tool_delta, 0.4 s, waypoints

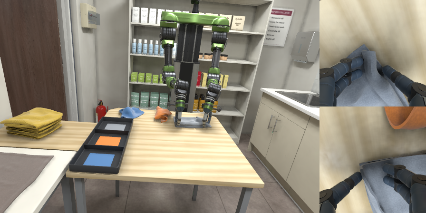R 159 503 1124, 0 100 0, 5 0 100, 34, tips 0 -26 145, 12 25 146, -12 25 147. L 343 509 1139, 0 100 0, -49 0 -87, 34, tips 0 26 146, 12 -25 146, -12 -25 146. Base. Camera 534, 3 34 94, 100 -8 0

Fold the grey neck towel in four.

R502500501500500502500t500500500i500500500m500500500 L504498502500500499501t500500500i500499500m500499500 B500500500
